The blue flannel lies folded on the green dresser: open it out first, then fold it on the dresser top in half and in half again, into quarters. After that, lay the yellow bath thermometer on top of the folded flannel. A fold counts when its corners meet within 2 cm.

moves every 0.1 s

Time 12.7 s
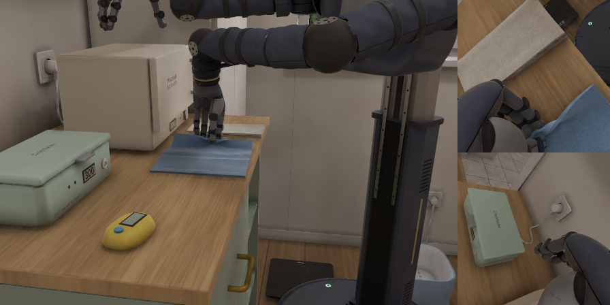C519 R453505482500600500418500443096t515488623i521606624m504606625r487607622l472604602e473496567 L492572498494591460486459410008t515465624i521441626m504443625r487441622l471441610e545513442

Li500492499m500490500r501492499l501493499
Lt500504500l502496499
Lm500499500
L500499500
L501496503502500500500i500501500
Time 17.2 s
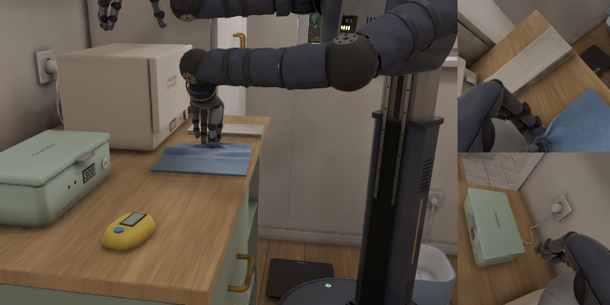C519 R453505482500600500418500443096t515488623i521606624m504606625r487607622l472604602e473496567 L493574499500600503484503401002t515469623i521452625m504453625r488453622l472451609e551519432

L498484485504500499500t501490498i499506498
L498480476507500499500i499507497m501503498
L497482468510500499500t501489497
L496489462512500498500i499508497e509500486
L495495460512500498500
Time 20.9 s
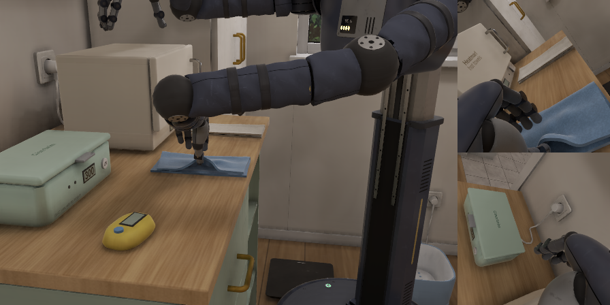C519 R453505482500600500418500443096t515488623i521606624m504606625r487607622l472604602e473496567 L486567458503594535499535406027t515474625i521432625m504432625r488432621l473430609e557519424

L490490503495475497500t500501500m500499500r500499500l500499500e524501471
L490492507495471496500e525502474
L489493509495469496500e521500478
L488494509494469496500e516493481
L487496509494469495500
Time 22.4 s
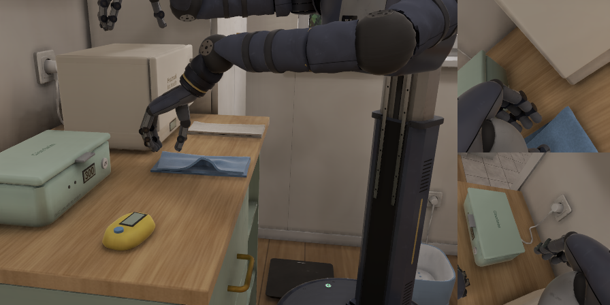C519 R453505482500600500418500443096t515488623i521606624m504606625r487607622l472604602e473496567 L469566468497600500599503486028t515475625i521432625m504431625r488431621l473429609e559510416

L500500500500500500500
hold
hold
L501503500
L501507500
L501512499
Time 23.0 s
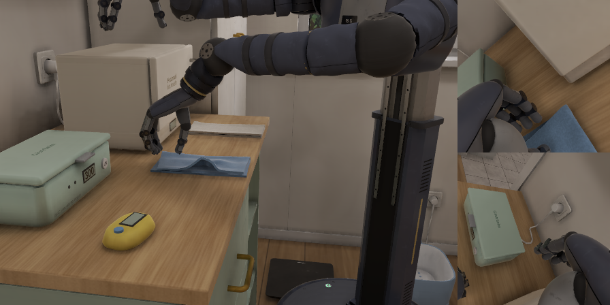C519 R453505482500600500418500443096t515488623i521606624m504606625r487607622l472604602e473496567 L469569468497600500599503486028t515475625i521432625m504431625r488431621l473429609e559511416

L501516499
L502515500
L501510500500499500500
L500505499
hold
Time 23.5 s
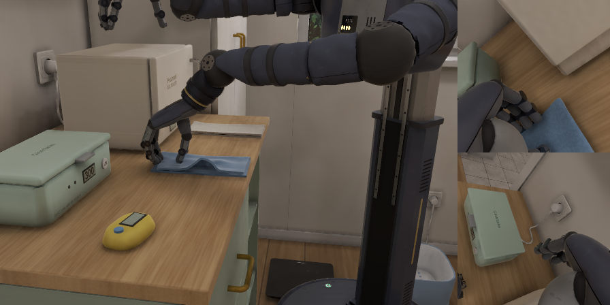C519 R454505482500600500418500443096t515488623i521606624m504606625r487607622l472604602e473496567 L469573468497600500599503487028t515475624i521432625m504432625r488431621l473429609e559514417

Lt500496500i500503500m500503500r500503500l500503500
Lt500495500i500505500m500504500r500504500l500505500
L501503500i500505500m500504500r500504500
Lt500495500i500505500m500504500r500504500l500505500
Lt500495500i500505500m500504500r500504500l500505500
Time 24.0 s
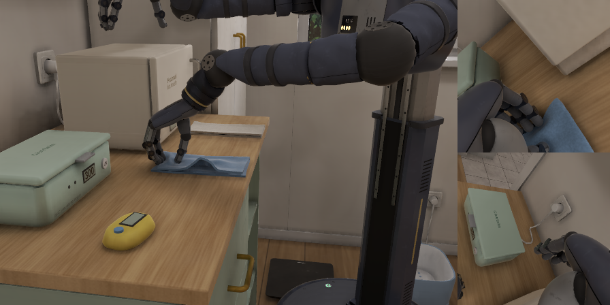C519 R454505482500600500418500443096t515488623i521606624m504606625r487607622l472604602e473496567 L469573468497600500599503487018t514471625i521437626m504437625r488436621l472435609e559514417

Lt500495500i500506500m500504500r500504500l500505500
Lt501494500i500506500m500504501r500504500l500505500
Lt501494499i500506499m500504500r500504500l500505500
Lt501493500i500507500m500505500r500504500l500505500
Lt500494500i500506500m500506500r500504500l500505500
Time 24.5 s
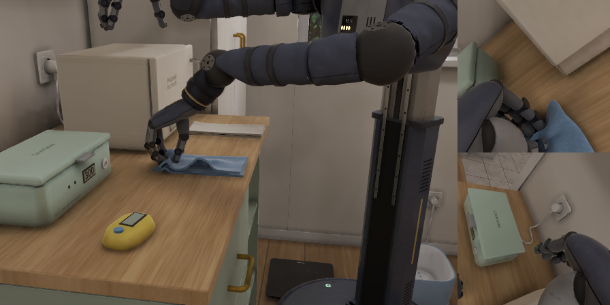C519 R453505482500600500418500443096t515488623i521606624m504606625r487607622l472604602e473496567 L469573468497600500599503487008t515466625i521444626m504442625r488442621l472443609e559514417

Lt500498499i500507499r500504500l500505500
Li500509498m500506500r500504500l500505500
Li500505499m500507499r500505500l500505500
Lm500507499r500505500
L501504499t501495499i499505499m500502499r500506500
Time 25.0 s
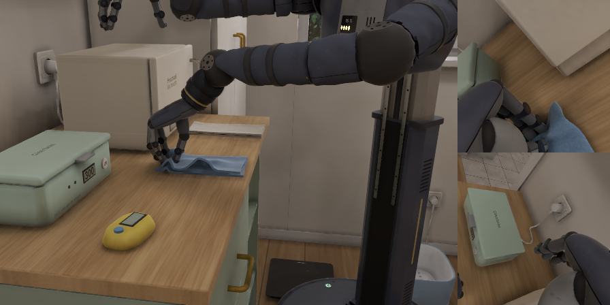C519 R453505482500600500418500443096t515488623i521606624m504606625r487607622l472604602e473496567 L469573468496600500599504487005t514468625i522447626m504448626r488449622l472450609e559514417

Lt501490498i499507498m500502498
Lt502486496i499510496m500503497
Lt502485496
L501503499m501504498
L503498499500500500500
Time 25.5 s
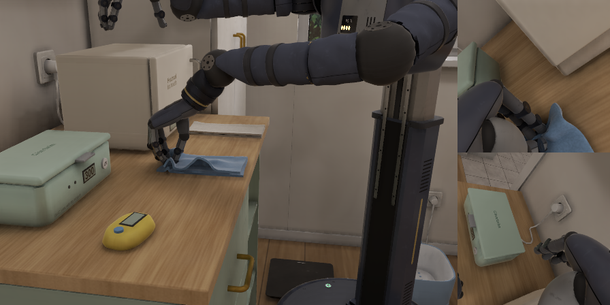C519 R453505482500600500418500443096t515488623i521606624m504606625r487607622l472604602e473496567 L469573468497600500599503486003t514466625i522448626m504448626r488453622l472451609e559514417

L506492498500500501500
L514484497501500505500
L521478496501500508500e521495477
L527480495502500511500
L529485494502500513500
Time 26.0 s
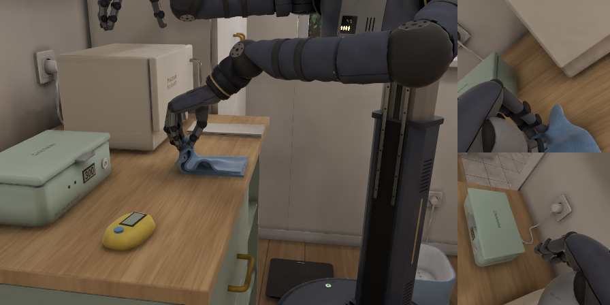C519 R453505482500600500418500443096t515488623i521606624m504606625r487607622l472604602e473496567 L479564466482598502597518487002t514465625i522448626m504447626r488453622l472451609e569513408

L524492496502500511500
L515496498501500508500
L507499499
hold
hold
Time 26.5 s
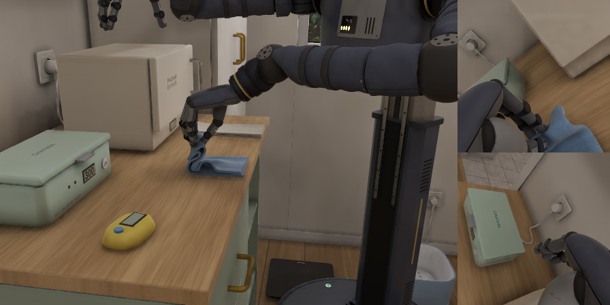C519 R453505482500600500418500443096t515488623i521606624m504606625r487607622l472604602e473496567 L485562465473596504595528487002t514465625i522448626m504447626r488453622l472451609e578518403

hold
L507500499500500503500
L514501498501500505500
L523505496502500508500
L529508495501500510500
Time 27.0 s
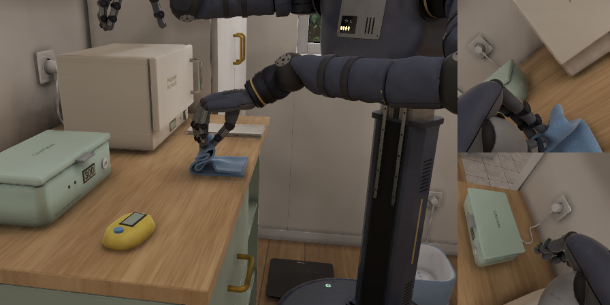C519 R453505482500600500418500443096t515488623i521606624m504606625r487607622l472604602e473496567 L492564464464593505592537488002t514465624i522448626m504447626r488453622l472451609e586522400

L529512495501500508500
L523514496501500506500e530514497
L514512498
L507509499
L502505500t501493497i499504498m500500498r499495501l499496501
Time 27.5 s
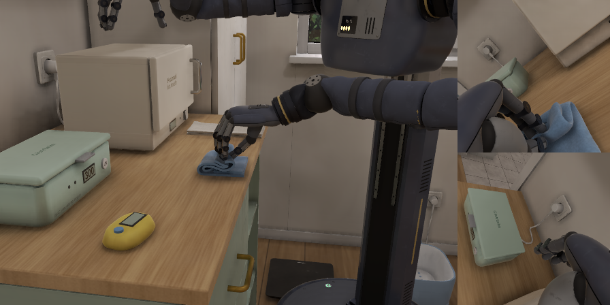C519 R453505482500600500418500443096t515488623i521606624m504606625r487607622l472604602e473496567 L500569462457590506589543488002t514465624i522448626m504447626r488453622l472451609e600529399

Lt501502499i499493500m500492499r499487501l499488501
Lt501508500i499485501m500488500r500483500l500481501
Lt501509500i500486499m500487500r501488500l500485500
Lt500507501i500490499r500491499l501494499
Li500497499m500497500l501497499
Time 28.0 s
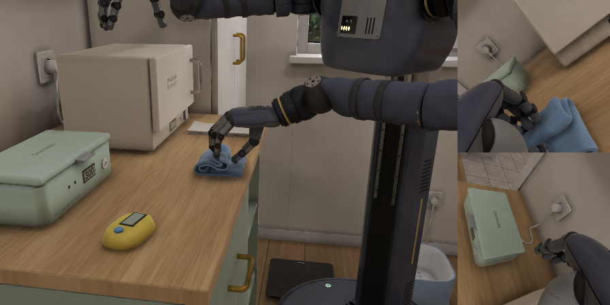C519 R453505482500600500418500443096t515488623i521606624m504606625r487607622l472604602e473496567 L500569462457590506589543488026t515473624i521432625m504433625r488434622l472433610e600529399

Lt500501500l501498499
L501499499i500501500r500499500
L505496499499500497500
L511492499499500493500
L517486498499500488500
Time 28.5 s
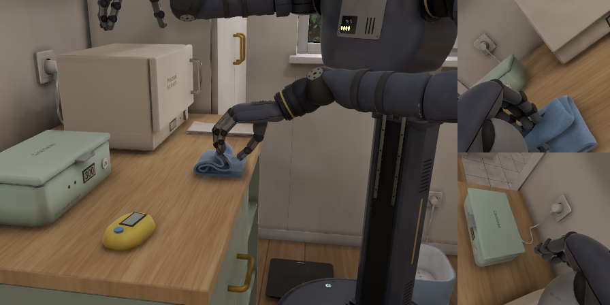C519 R453505482500600500418500443096t515488623i521606624m504606625r487607622l472604602e473496567 L504567462464593505592536488025t515474624i521433625m504433625r487433621l473431609e599526397

L521482497498500485500
L518484498498500487500
L513489499499500491500
L507494499499500495500
L502497500
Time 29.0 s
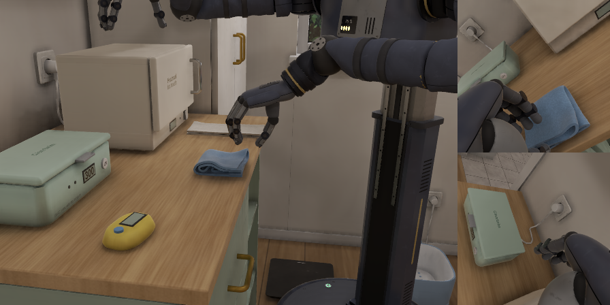C519 R453505482500600500418500443096t515488623i521606624m504606625r487607622l472604602e473496567 L512561461480598502597520487025t515474624i521433625m504433625r487433621l473431609e597515393

hold
hold
L496495495499501500500i500499500m500499500r500499500l500499500
L492489489498502499500t500505500i500495500m500495500r500495500l500495500
L485486479496503498500
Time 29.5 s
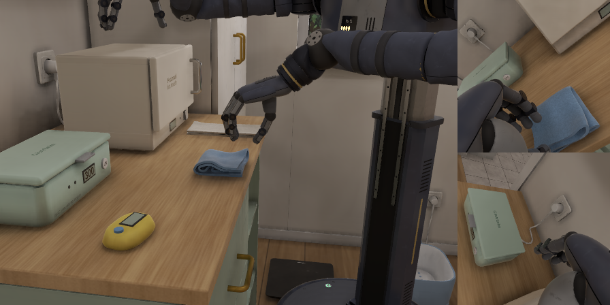C519 R453505482500600500418500443096t515488623i521606624m504606625r487607622l472604602e473496567 L509558457482598500597518484031t515476624i521430625m504430625r487430621l473428609e596512393

L479487471494503498500l500496500e495475495
L474492464494503498500t500506500i500494500m500494500r500494500l500494500e495476496
L472497460494504498500t500504500i500496500m500496500r500496500l500496500
L471500458495504498500t500509500i500491500m500491500r500491500l500492500
L471501457495503498500t500503500i500497500m500497500r500497500l500497500
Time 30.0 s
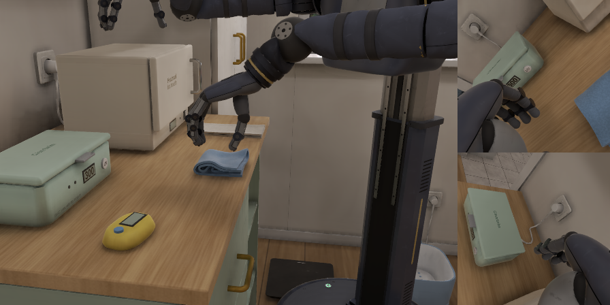C519 R453505482500600500418500443096t515488623i521606624m504606625r487607622l472604602e473496567 L494555436486599491596512476048t515485624i521421625m504421625r487421621l472419609e593501391

L471501457494503499500t500510500i500491500m500491500r500491500l501493500
L470501458494504499500t500503500i500497500m500497500r500497500l500497500
L470502458494504498500t500510500i500490500m500490500r500490500l501494500e483492506
L471502457494503498500t500503500i500498500m500497500r500497500l500497500e480493508
L471501457494503499500t500510500i500490500m500490500r500490500l500493498e478498510
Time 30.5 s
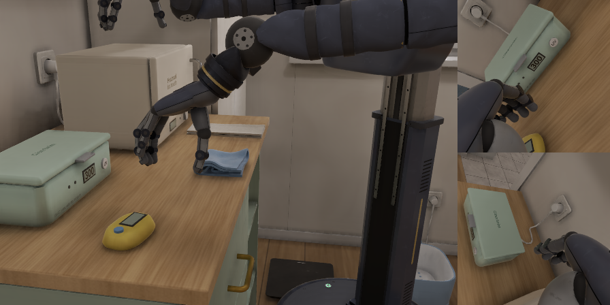C519 R453505482500600500418500443096t515488623i521606624m504606625r487607622l472604602e473496567 L477556411488597481595505469066t515493624i521413626m504412625r487412622l473412609e583497394

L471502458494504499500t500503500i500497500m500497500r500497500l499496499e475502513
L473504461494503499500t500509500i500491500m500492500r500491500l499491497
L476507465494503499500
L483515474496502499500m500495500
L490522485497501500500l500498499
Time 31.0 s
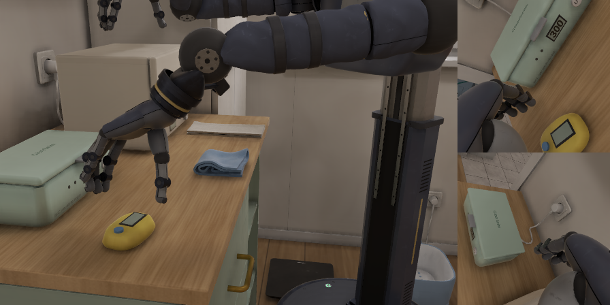C519 R453505482500600500418500443096t515488623i521606624m504606625r487607622l472604602e473496567 L465561393489596474593500464085t515503624i521403626m504403625r487402622l472404606e570501403

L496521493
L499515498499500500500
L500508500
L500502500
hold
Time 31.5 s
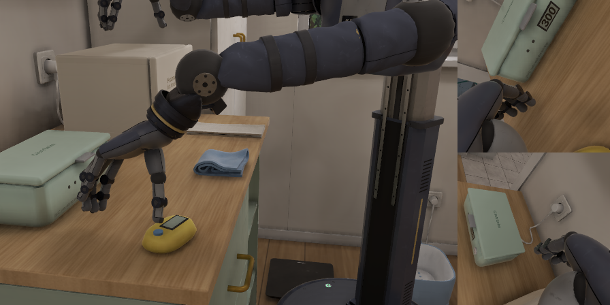C519 R453505482500600500418500443096t515488623i521606624m504606625r487607622l472604602e473496567 L464567392489596472593500463085t515504624i521403626m504403625r487402622l472404607e567505406

hold
hold
L506495499503502499500
L512491498506503497500
L520490495509505496500
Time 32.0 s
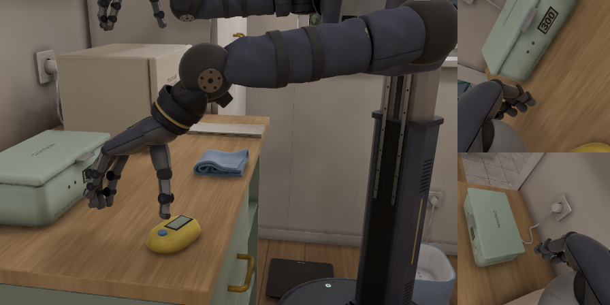C519 R453505482500600500418500443096t515488623i521606624m504606625r487607622l472604602e473496567 L467564392491597479592499460085t515503624i521403626m504403625r487402622l472404607e569505405

L525492495512507495500
L526500494513507494500
L524509495512506494500
L518511497509505495500
L511508498505503497500
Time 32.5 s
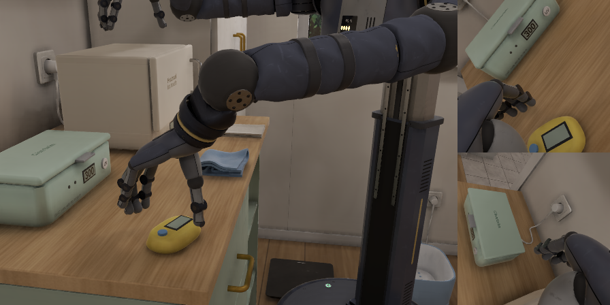C519 R453505482500600500418500443096t515488623i521606624m504606625r487607622l472604602e473496567 L480567390499600499586500450085t515503624i521403626m504403625r487402622l472404607e572507403

L505504500
L502500500501500500500
hold
hold
L500504500500501499500
